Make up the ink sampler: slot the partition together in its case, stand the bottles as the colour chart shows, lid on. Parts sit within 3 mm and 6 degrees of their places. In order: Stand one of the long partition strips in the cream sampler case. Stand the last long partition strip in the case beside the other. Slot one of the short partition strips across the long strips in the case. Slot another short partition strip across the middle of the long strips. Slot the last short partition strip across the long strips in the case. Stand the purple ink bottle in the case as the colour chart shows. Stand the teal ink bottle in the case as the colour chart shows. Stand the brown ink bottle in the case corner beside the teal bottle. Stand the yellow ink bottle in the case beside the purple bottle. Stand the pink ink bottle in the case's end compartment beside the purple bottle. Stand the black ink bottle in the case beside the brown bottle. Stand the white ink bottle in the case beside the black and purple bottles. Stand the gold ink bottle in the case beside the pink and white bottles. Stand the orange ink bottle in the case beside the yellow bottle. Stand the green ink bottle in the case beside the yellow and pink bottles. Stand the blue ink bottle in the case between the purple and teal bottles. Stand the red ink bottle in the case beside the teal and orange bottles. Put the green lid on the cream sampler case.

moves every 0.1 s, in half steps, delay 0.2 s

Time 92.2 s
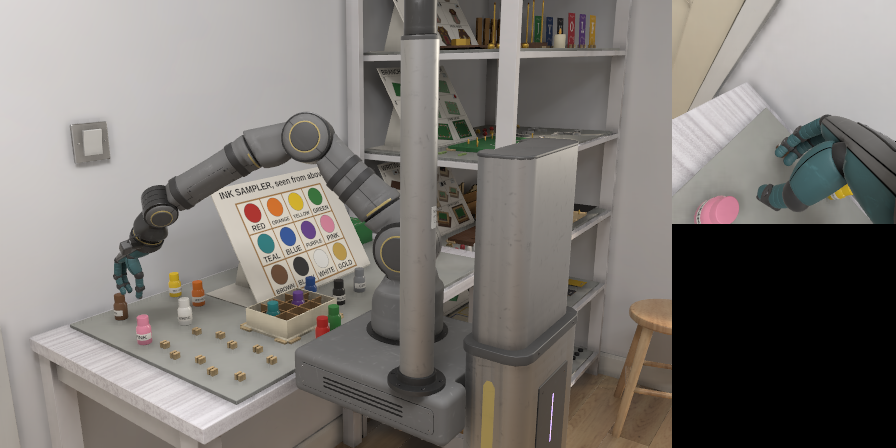C515 R391616560501600500422501563034t513516605i518562605m503563605e485539541

R441514594
R460526566
R478532538
R492524516
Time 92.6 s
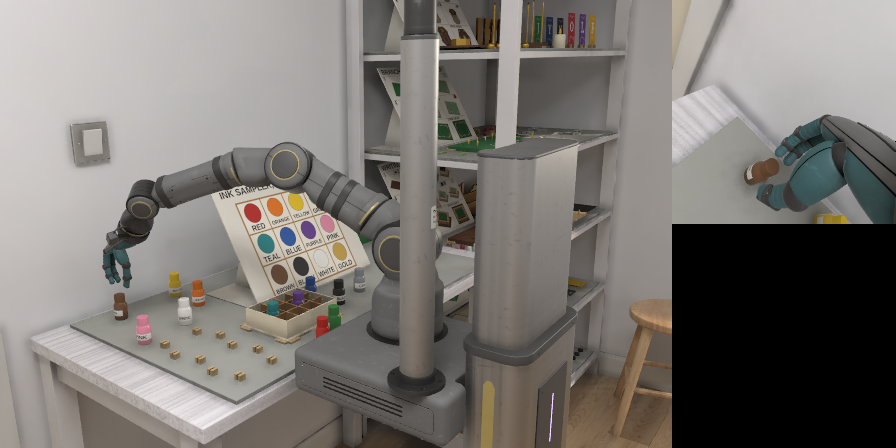C515 R379616577501600499422501563034t513516605i518562605m503563605e477554548

R497512505
hold
hold
hold
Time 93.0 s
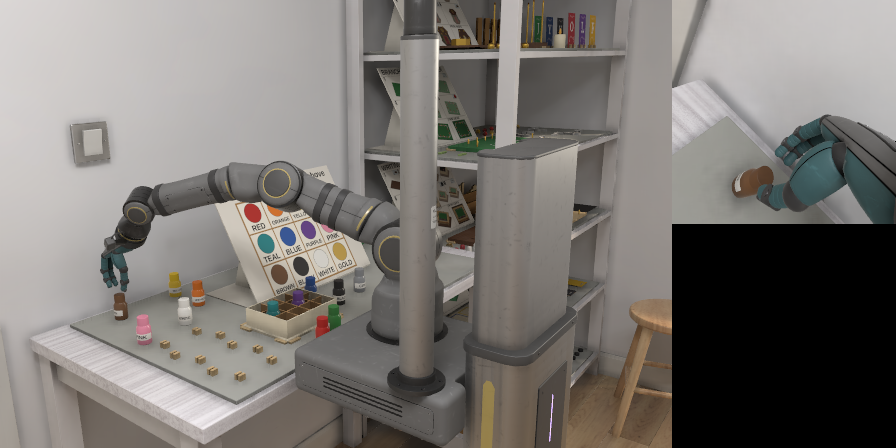C515 R376621582500600500422500563034t513516605i518562605m503563605e474562549

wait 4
R502510500t500506500i500494500m500494500
R502522500t500511500i500490500m500490500
R502532500t500505499i500497499m500499499
R502534500t500501500i500498500m500499500
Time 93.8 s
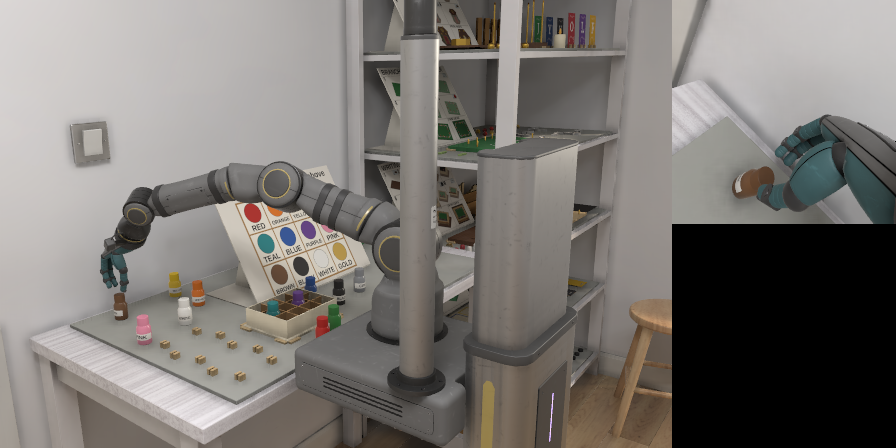C515 R376621582500600500422500563032t513517605i518561605m503562605e474562549

R502526500t500503500i500497500m500496500
Rt500503500i500497500m501497500
Rt500501500i500498500
R502498500t500502500i500498500m500499500
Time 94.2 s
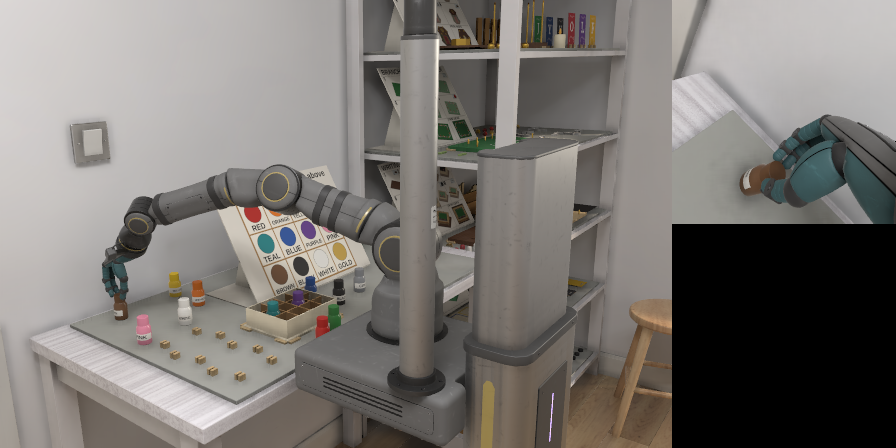C515 R376626582500600500422500563021t513522604i518556605m503557605e473563549

R502486500t500507498i499495499m500497499
R504468501t501513497i499492498m500495499
R513440499500504500500t501514496i499492497
R527416492500510500500i500491497m500495498e528440497
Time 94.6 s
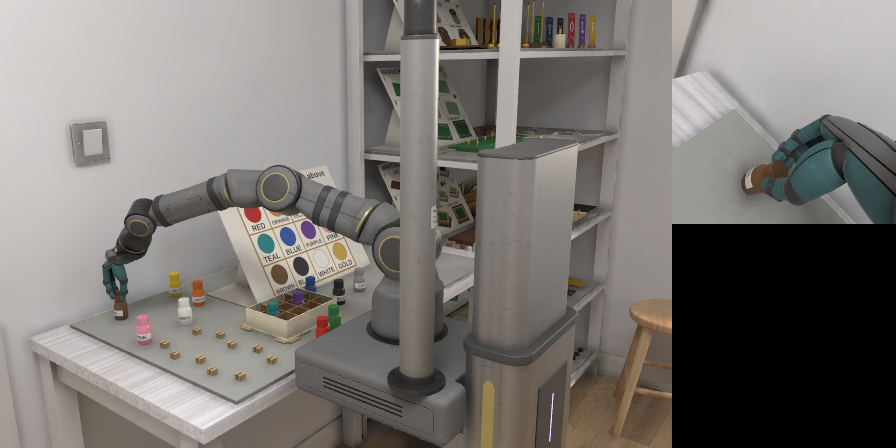C515 R376626581500600500422500563018t513524605i518554606m503555605e473563549

R556410483500522500500t501513496m500494498e544408489
R583420476500534500500e560390476
R606442472500542498500e569386464
R620464469500546498500
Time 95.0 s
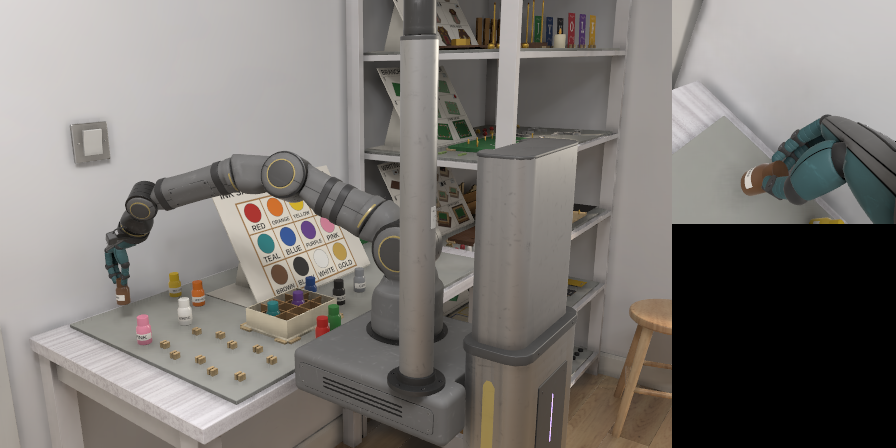C515 R380615580500600500426500567016t513525604i518553605m503554605e477555549

R626480468500548498500
R626488468500550498500
R626490466500550498500
R624490466499550498500
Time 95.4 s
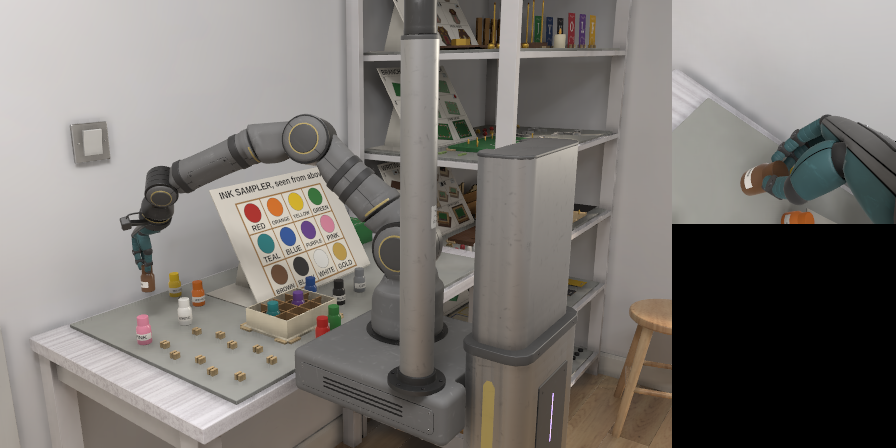C515 R397608575500600500443500582015t513525604i518552605m503554605e488537542

R624488466499550498500
R624488466499550498500
R624490466500550498500
R624490466500550498500
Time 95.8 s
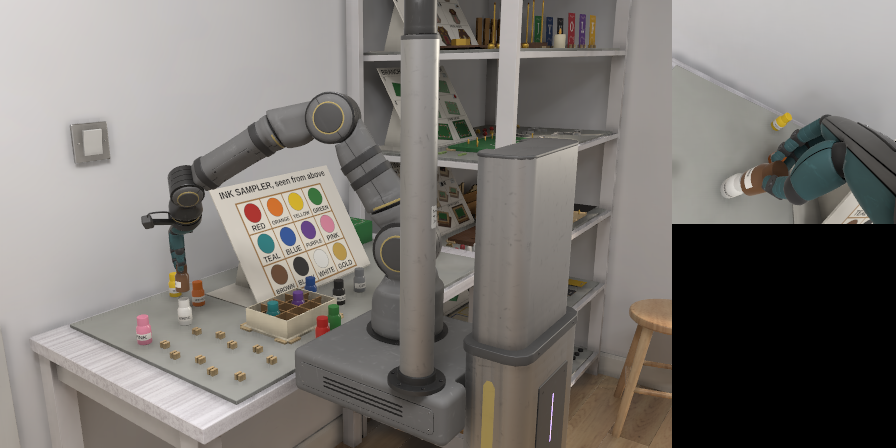C515 R417606570500600500468500595015t513525604i518552605m503554605e499527535

R624490466500550498500
R624490468499550498500
R622490465499550498500
R622492465499550498500
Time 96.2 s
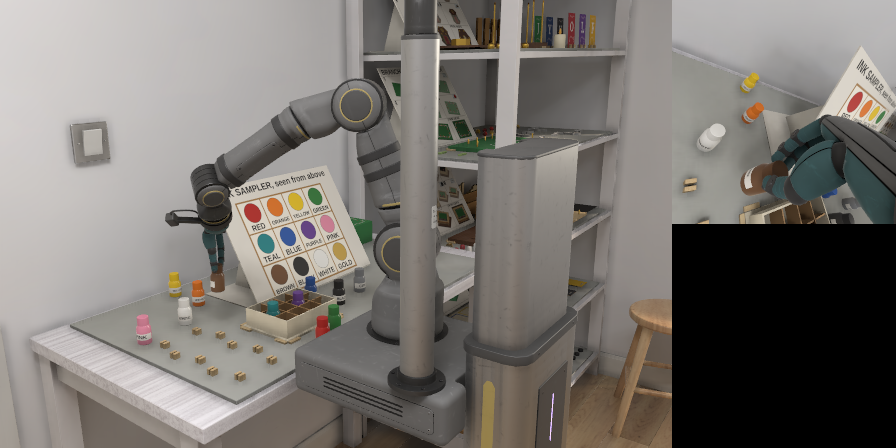C515 R437605564500600500495500600015t513525604i518552605m503554605e510522529

R620496467500550498500
R616506468500546498500
R593528474498538500500
R569550481498528500500
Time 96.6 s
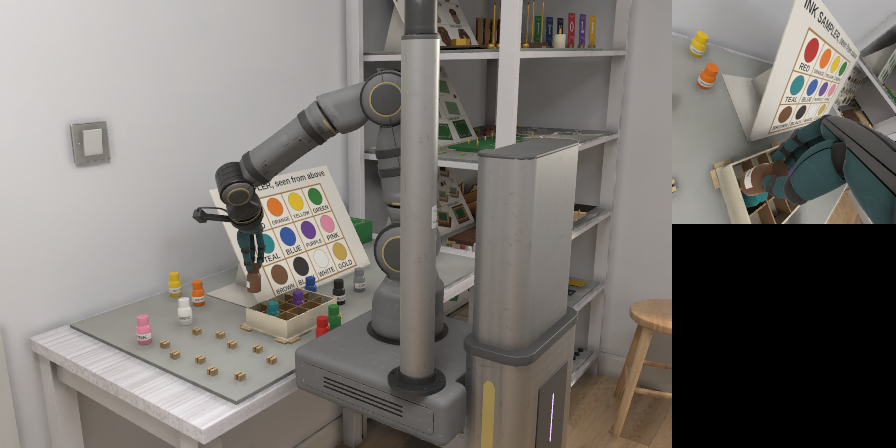C515 R457603559500600500522500598015t513525604i518552605m503554605e522519524

R542558490499518498500
R522554495
R509536498
hold
